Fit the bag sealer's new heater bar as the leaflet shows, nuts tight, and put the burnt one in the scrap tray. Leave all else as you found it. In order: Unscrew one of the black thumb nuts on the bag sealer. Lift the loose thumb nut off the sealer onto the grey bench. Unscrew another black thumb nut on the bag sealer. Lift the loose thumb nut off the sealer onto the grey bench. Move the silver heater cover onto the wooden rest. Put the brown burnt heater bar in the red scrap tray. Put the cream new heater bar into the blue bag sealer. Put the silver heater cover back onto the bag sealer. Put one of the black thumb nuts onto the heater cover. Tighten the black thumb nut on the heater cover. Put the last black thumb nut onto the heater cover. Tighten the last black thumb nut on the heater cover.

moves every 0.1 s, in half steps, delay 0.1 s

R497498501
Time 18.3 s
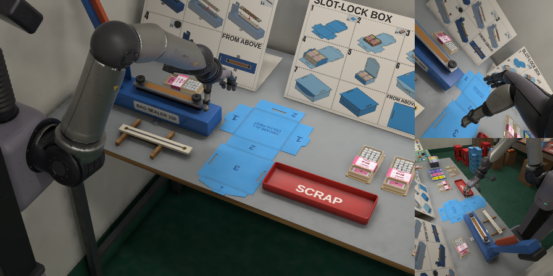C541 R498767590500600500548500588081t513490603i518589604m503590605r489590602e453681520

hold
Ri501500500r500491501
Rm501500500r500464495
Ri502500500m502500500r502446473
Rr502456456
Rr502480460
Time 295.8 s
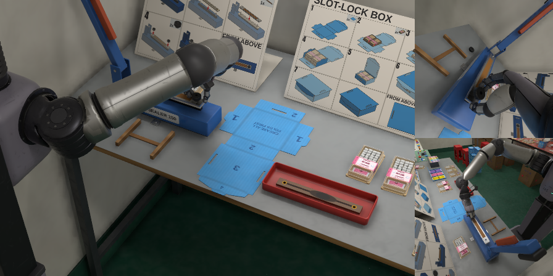C541 R485787615501600500414501550035t513515604i520563605m505563605r492534555e487708542

R495498497499378502500
R495498497499386502500
R494498499500394500500
R494496499500404500500
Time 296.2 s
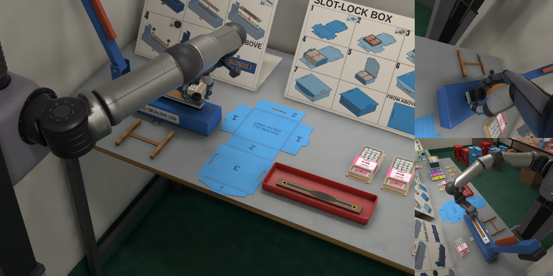C541 R485787615500600500403500476035t513515604i520563605m505563605r492534555e476721561

R494496499500424500500
R496496500498454499500
hold
hold
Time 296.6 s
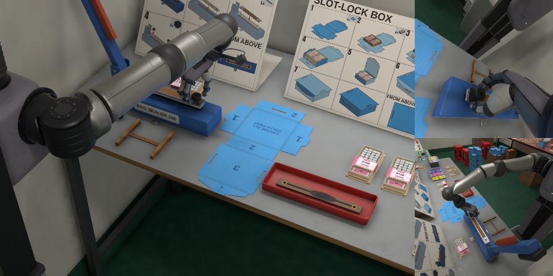C541 R484787615500600500416500446035t513515604i520563605m505563605r492534555e470726567

hold
hold
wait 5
Rt500506500i500493500m500494500
Rt500512500i500488500m500489500
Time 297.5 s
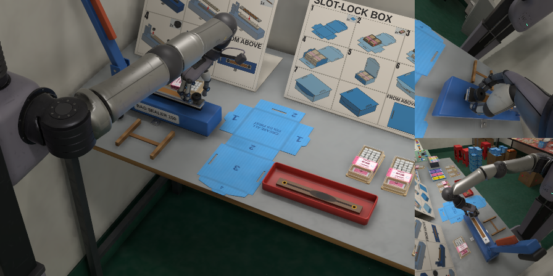C541 R484787615500600500416500445035t513516604i520563605m505563605r492534555e469727568

Rm500489501
Rt500502500i500499500m499500500
Rt501508497i499496498m500499498r500500498
Rt502517494i498492497m500495496
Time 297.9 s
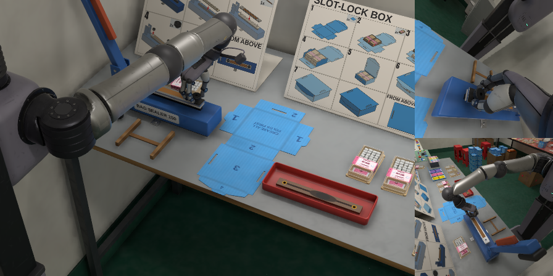C541 R484786615500600500416500445022t513522605i521556606m505556605r492534555e469727568

Rt502519493i498490496m500492496r500500497
Rt502520493i498487496m499490496
R496496498500508500500m499490497r500500498
R496496498500528500500t502514496i499490497m500493498r500500498
R498496499500554500500t502513496i499492498m500495499r500500498
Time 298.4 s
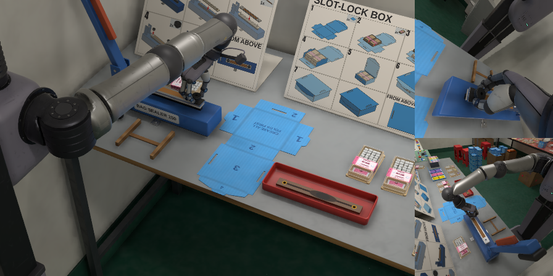C541 R484787615500600500416500446018t512524604i520556605m505555604r492534552e469727568

R498498499500574500500r500500498
R498498499500586500500t503515496i498491498m500494498r500501498
R498498499502596501500r500501498
R498496499503604499500r500501498
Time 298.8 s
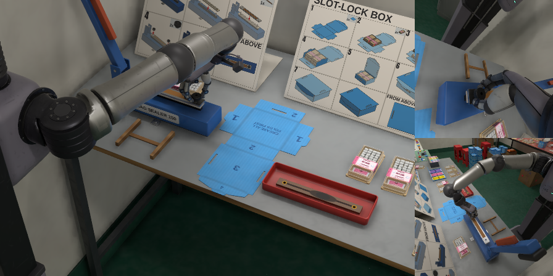C541 R484787615500600500402500479019t512524604i520556605m505555605r492534549e476721561

R498496499502610501500t502517495i499489497m500493497
R498496499500614500500t502519493i499488496m500492496r500501499
R498496499500616500500t502520493m500491497
R497496501500620500500r500501499
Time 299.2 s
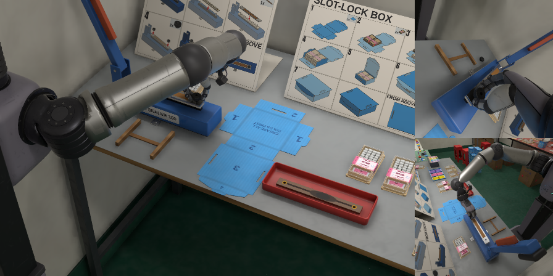C541 R485787615500600500408500539018t512524604i521556605m505555604r491535548e485712546

R496496500502620501500
R495496502502620501500
R495496502502618501500
R495496502500616500500t505521493
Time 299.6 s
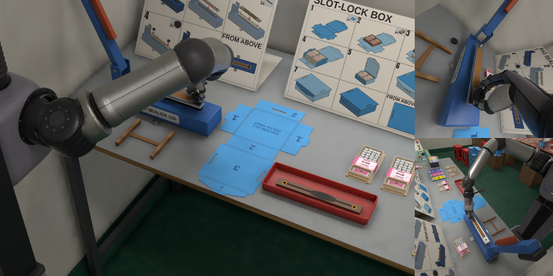C541 R484787615500600499453500588018t511524604i521555605m505554605r491536547e486701537

R497496501501614498500
R497496501501608498500
R498496499499602497500t507522492i498491497
R498496499499594497500
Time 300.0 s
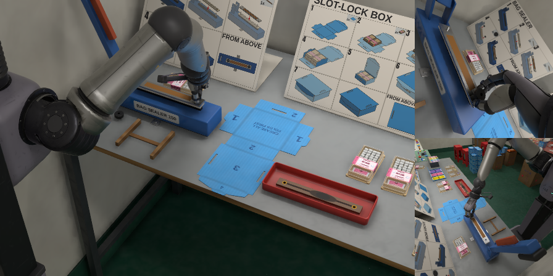C541 R484787615499600500516500599018t510524604i521554605m505555605r491536547e474686545

R498496499499586497500
R497496501501570498500
R496496503501544498500t505520492i498488496
hold
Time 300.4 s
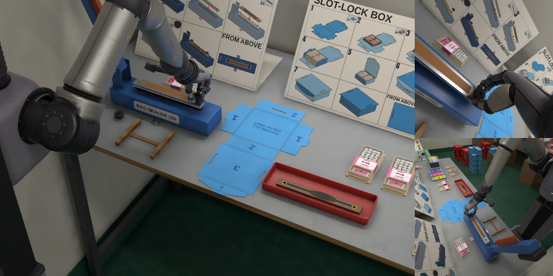C541 R485787615499600500562500578018t513524604i521556605m505555605r491536547e452680560

Rt504518494i498489497m499493497
Rt504520493i497488497m499492497
hold
Rt503518494i498490497m500494497
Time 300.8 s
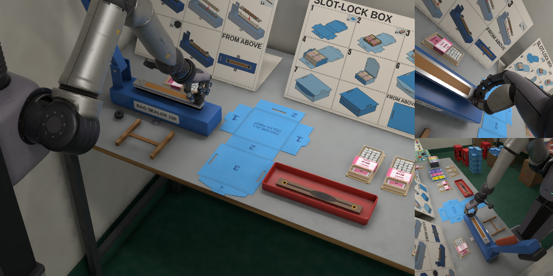C541 R485787615500600500569500572018t513524604i520555605m505554605r491536547e447681563

Rt501508498i500496499m500498499
Rt500499500i501501500m500501500
Rt500498500i501502500m500502500
Rt500498500i500503500m500503500
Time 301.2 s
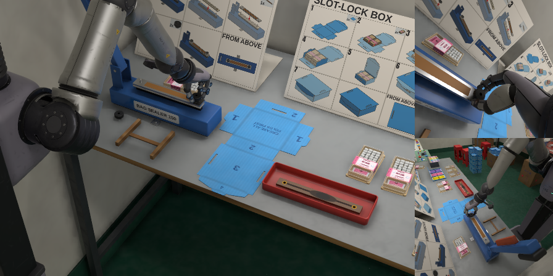C541 R484786615500600500569500572021t513522604i520556606m504555605r491536547e447681563

Rt500497500i500504500m500504500
Rt500494500i500506500m500506501r500499503
Rt500495500r500499504
Rt500497500m501504500r500500505
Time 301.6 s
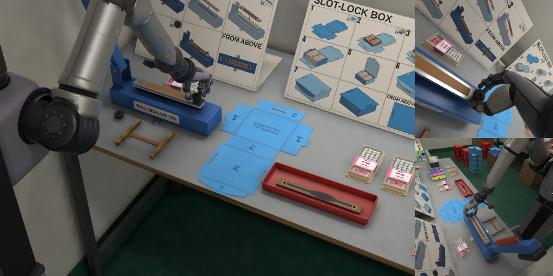C541 R484786615500600500569500572031t513517604i521561606m504560605r492535548e447681563

Ri499501500r500499505
R498500499500498500500r500499504
R498500499500480500500r500499503
R498500499500454500500
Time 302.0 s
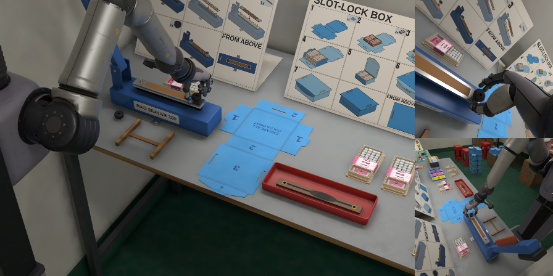C541 R484786615500600500568500573035t513515604i520563606m505563605r492534554e447681563

R498498499500426500500r500500501
R498498499500408500500
R497498501500394500500
R499498502502386501500
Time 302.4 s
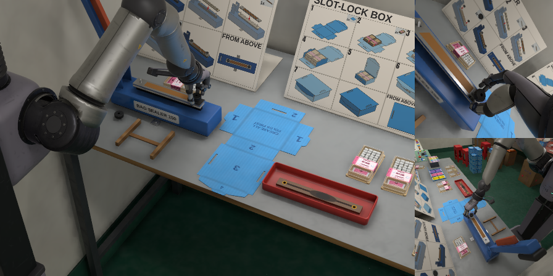C541 R484787615500600499534501594035t513515604i520563606m505563605r492534555e463682553

R499496502502378501500
R504496500503374499500e597612427
R506496496501370498500
R504496497501366498500
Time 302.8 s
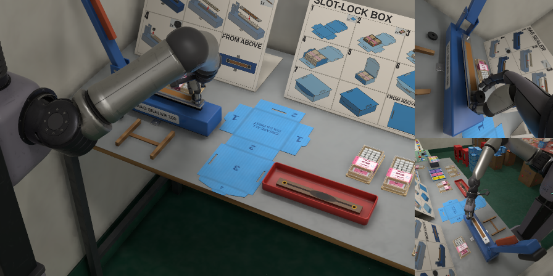C541 R484786616500600500466501594035t513515604i520563606m505563605r492534555e484696537

R501498498500366500500
R499498497501366503500
R496498498499370502500
R496498498499374502500
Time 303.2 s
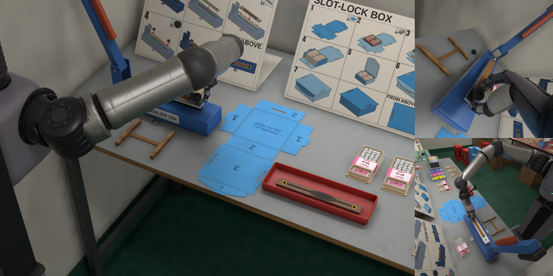C541 R485786615501600500410501544035t513515604i520563606m505563605r492534555e487711542

R496496500499382502500
R494496499499388502500
R494496499500398500500
R494498499500408500500
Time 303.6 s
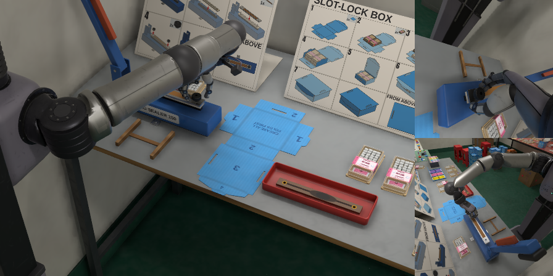C541 R485786615500600500402500478035t513515604i520563606m505563605r492534555e479721558

R496498500498436499500
R496498500498464499500
hold
hold
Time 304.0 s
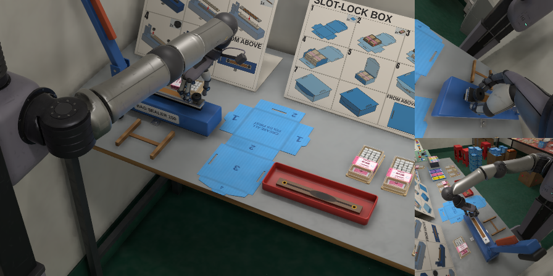C541 R484786615499600500416499446035t513515604i520563606m505563605r492534555e469727568

hold
hold
Rt500507500i500492499m500494500
Rt500512500i500488499m500489500
Rt500509500i500491500m500491500
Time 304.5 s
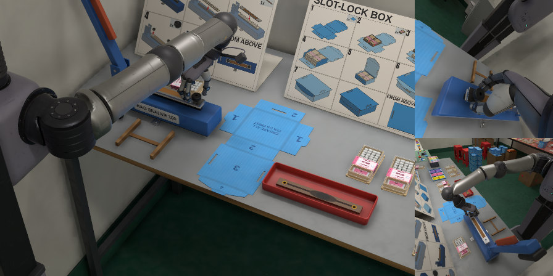C541 R484786615500600500416500445033t513516604i520562606m505562605r492534555e469727568

Rt500504499i500499499m500500499
Rt501510497i499496498m500498498r500500498
R498498499t502518494i499491497m499494497
Rt502518493m499493497r500500498
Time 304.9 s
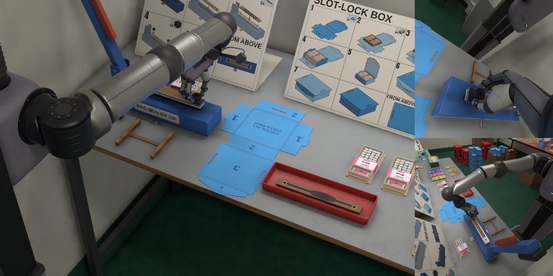C541 R484786615500600500416500445021t513523604i520557605m505557604r492534555e469727568

Rt502519493i498487497m500491497r500500498
R496496498500508500500t501519493m500491497r500500498
R496496498500530500500r500500498
R498498499501554498500r500500498
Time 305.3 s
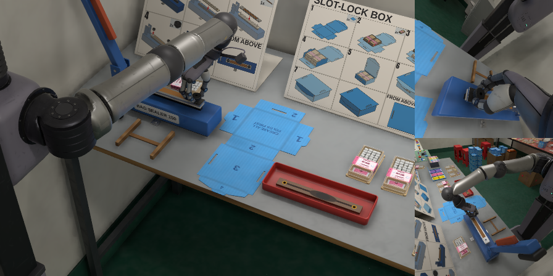C541 R484786615500600500416500446018t513524604i520555605m505555604r492534552e469727568

R498498499501574498500t502520493r500500498
R498498499500586500500
R498498499502596501500t503520493r500501498
R498498499502604501500t503518494i499489497m500493498r500501498
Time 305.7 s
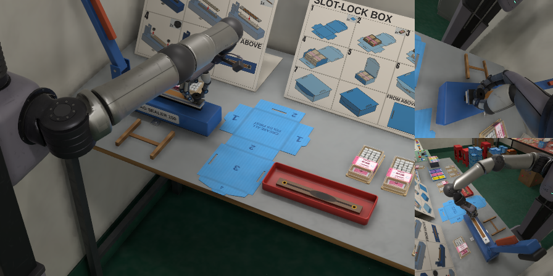C541 R484786615501600500402500479018t512524604i520555605m505555604r492534550e477721560

R498498499502610501500t503514495i499491497m500495498
R498498499500614500500t503517495i498490497m500494498r500501498
R497498501500616500500t503519494i498489496m500492497
R497498501500620500500t503520493
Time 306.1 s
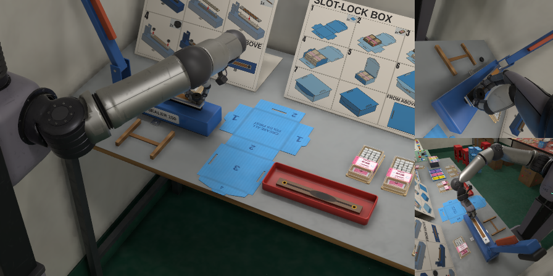C541 R484786615500600500408500539018t512524604i520555605m505555604r492535548e486713545

R497500501502620501500
R497500501502620501500t504521493
R495500502502618501500
R495500502500616500500
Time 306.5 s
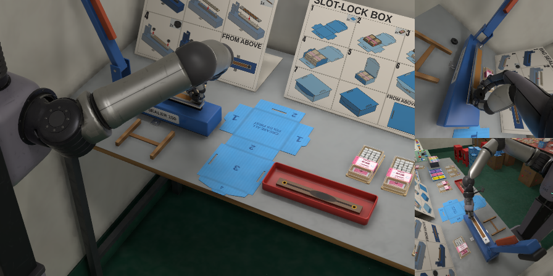C541 R484786615500600500453500588018t512524604i520554605m505554604r492536547e487702536

R497500501500614500500
R497500501499608497500
R498500499499602497500
R500500500499594497500
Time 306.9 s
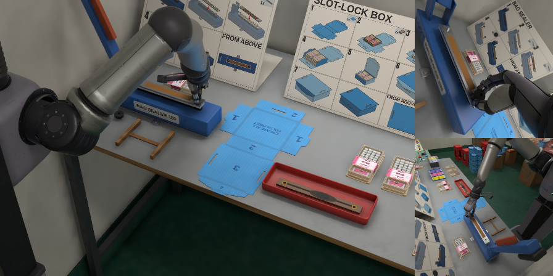C541 R484786615499600500516500599018t511524604i520554605m505555604r492536547e473686545

R500500500499586497500t507521492
R497500501501570498500
R497500501501544498500
hold
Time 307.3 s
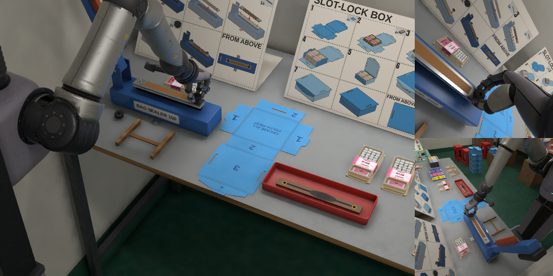C541 R484786615500600500562500578018t513524604i520555605m505554604r492536547e451681561

hold
Rt503520493i498488496
hold
Rt502517494i498490497m500494498
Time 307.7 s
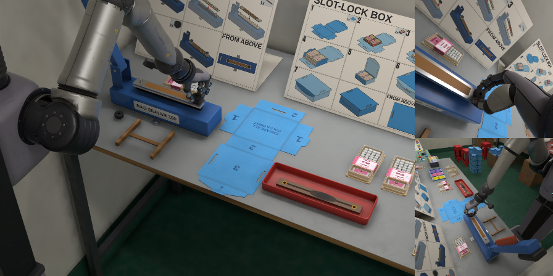C541 R484786615500600500569500572018t514524604i520555605m505554604r492536547e446681563

Rt501507498i499496499m500497499
Rt500499500i500501500m500501500
Rt500498500i500502500m500502500
Rt501498500i500503500m500503500
Rt501497500i500504500m500504500
Rt500494500i500506500m500507500r500499503
Rr500499504
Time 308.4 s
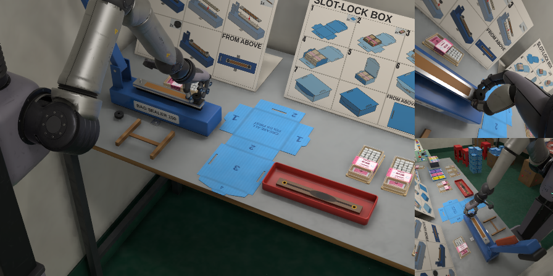C541 R484787615500600500569500572025t514521604i520558605m505558604r492536547e446681563

Rr500499504
Rt499499500m500501500r500499505
Rm500500501r500499505
R497498501500480500500
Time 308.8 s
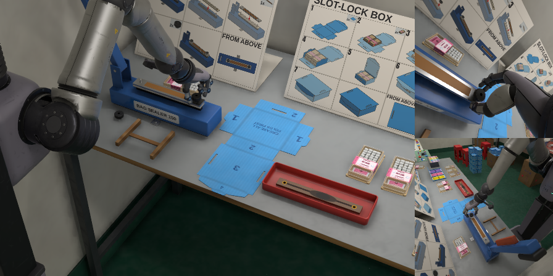C541 R484787615500600500569500573035t513516604i520563605m505563604r492535551e446681563

R497498501500454500500
R500498500500426500500r500500501
R501498498500408500500
R500498500500394500500
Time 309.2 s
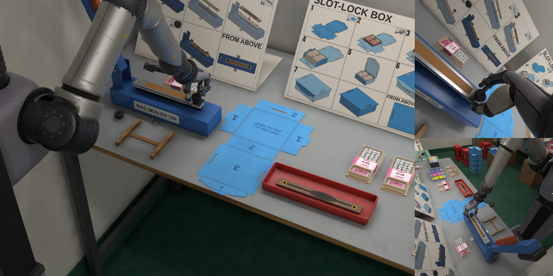C541 R484787615500600500553500585035t513516604i520563605m505563605r492534555e456681558

R498498499500386500500
R500496500502378501500
R505498498503374499500e603620419
R508496497503370499500
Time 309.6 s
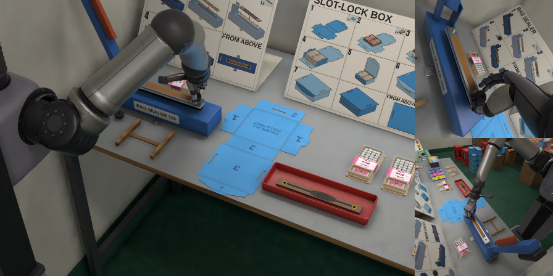C541 R483787616500600499493501600035t513516604i520563605m505563605r492534555e480691540

R506496496500366500500
R501496498500366500500
R498498499499366502500
R496498500501370503500
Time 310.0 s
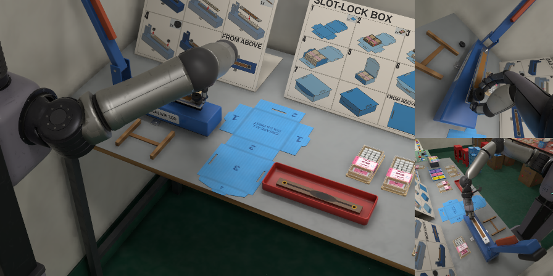C541 R485786615501600499426501568035t513516604i520563605m505563605r492534555e489709538

R496498500499374502500
R496498500499382502500
R494496499500388500500
R494496499500398500500
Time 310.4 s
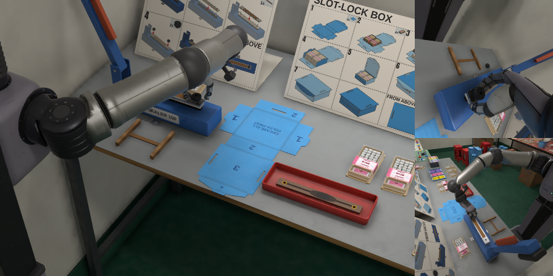C541 R485786615500600500400500501035t513516604i520563605m505563605r492534555e482719554

R495496497500408500500
R496498498498436499500
R496498498498464499500
hold
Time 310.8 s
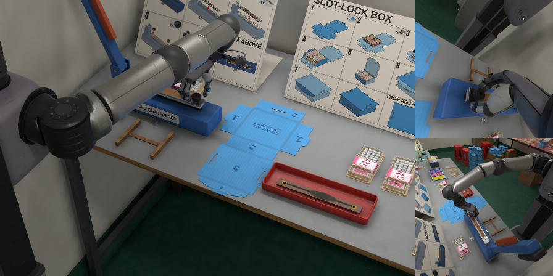C541 R485786615499600500415500448035t513516604i520563605m505563605r492534555e470727567

hold
hold
hold
Rt500506501i500494501m500493500
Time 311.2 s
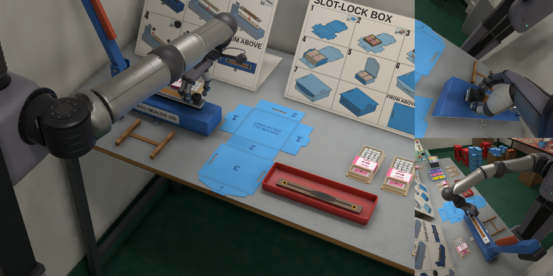C541 R485786615500600500416500445035t513516604i520563605m505563605r492534555e469727568

Rt500511501i500489501m500488500
Rt500511500i500489500
Rt500506499i499497499m500497499
Rt501512496i498496498m500495497r500500498
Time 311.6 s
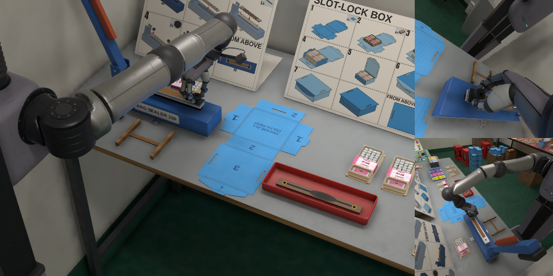C541 R484786615500600500416500445020t513523605i521555606m505555606r492534555e469727568

Rt502520492i498492496m499491495
Rt502521492i498490496m499489495r500500497
Rt503521492i499488496m499487495
R496496500500508500500r500500498
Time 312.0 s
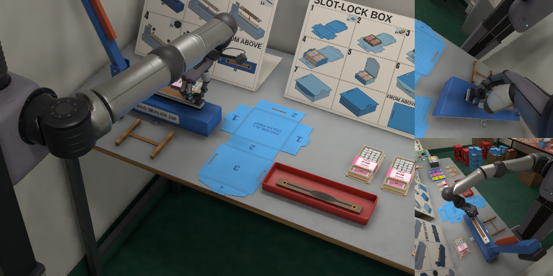C541 R485787615500600500416500445018t512525604i520556605m505555605r492534553e469727568

R497496501500530500500r500500498
R497496501500554500500i498489497r500500498
R498496499501574498500
R498496499501586498500t501521493r500500498
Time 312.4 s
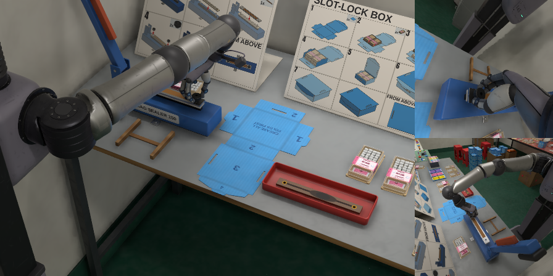C541 R485787615500600500408500461018t513525604i521555605m504555605r492534551e472726565

R497496501500596500500
R497498501502604501500
R497498501502610501500m500489496r500501498
R497498501502614501500
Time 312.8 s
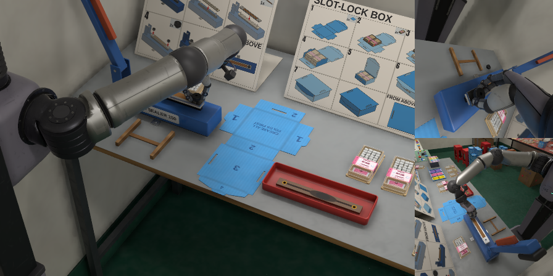C541 R485787615501600500401501515018t513525604i521555605m504554605r492534549e482718553

R497498501502618501500e535452408
R497498501502620501500
R496498503502622501500t500522492r500501499
R494500504502620501500
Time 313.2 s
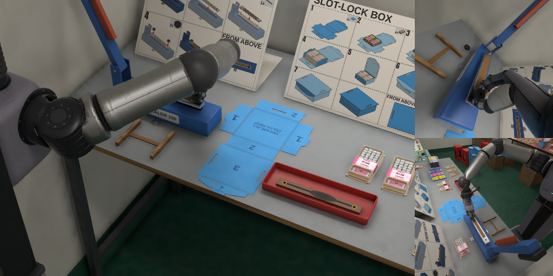C541 R484787615500600500432501573018t513524605i521555605m504554605r492535547e489709538

R494500504502618501500
R496500505500616500500
R496500503500614500500t503523492i498492498
R499498502498608499500
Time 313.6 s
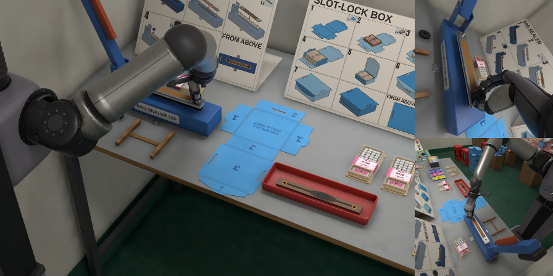C541 R484787615499600500493500600018t509523604i520553605m504554605r492536546e483694538

R500498500499602497500t506523492i499493498
R500498500499594497500
R500498500500586496500
R497500501501570498500
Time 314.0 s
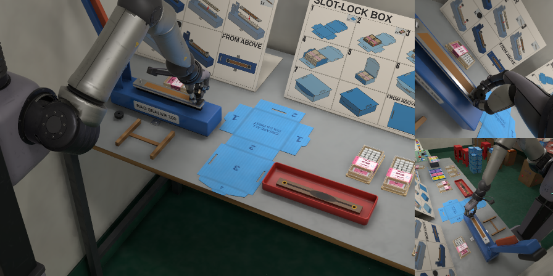C541 R484787615499600500548501587018t510524604i520554605m504554605r492536546e461681554

R497500501501544498500
hold
hold
R497500501498502499500
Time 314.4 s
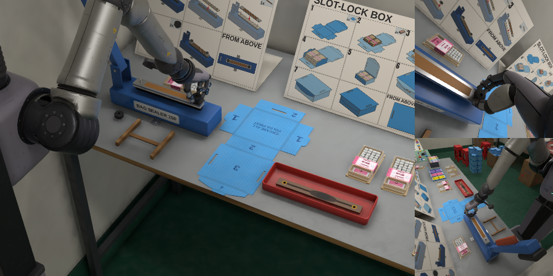C541 R484787615500600501569500572018t511524604i521554605m504554605r492536546e445681564

hold
Rt505523492i498491497
hold
Rt504519494i498492498m500490496
